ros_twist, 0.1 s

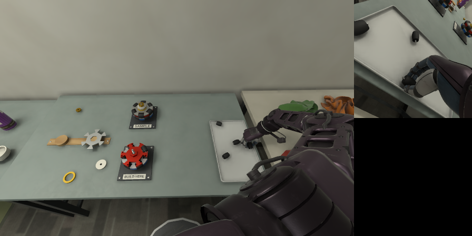R 257 -551 22, -14 -21 -97, 53 81 -26, 18, tips 13 23 105, 21 54 106, 6 54 105, -8 33 51, -17 33 47. Base. Head -31 50. Camera 116 -43 689, 55 -33 -77, -51 -86 0

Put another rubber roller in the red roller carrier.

twist: {linear: {x: 0.000, y: 0.000, z: 0.000}, angular: {x: 0.00, y: 0.00, z: 0.00}}
gripper: {position: 0.004}
thumb: {thumb_x: 0.000, thumb_y: 0.000, thumb_z: 0.000}
index: {index_x: 0.000, index_y: 0.000, index_z: 0.000}
middle: {middle_x: 0.000, middle_y: 0.000, middle_z: 0.000}
ring: {ring_x: 0.000, ring_y: 0.000, ring_z: 0.000}
little: {little_x: 0.000, little_y: 0.000, little_z: 0.000}
cmd_vel: {linear: {x: 0.000, y: 0.000}, angular: {z: 0.00}}
head: {pan: 0.00, tilt: 0.00}
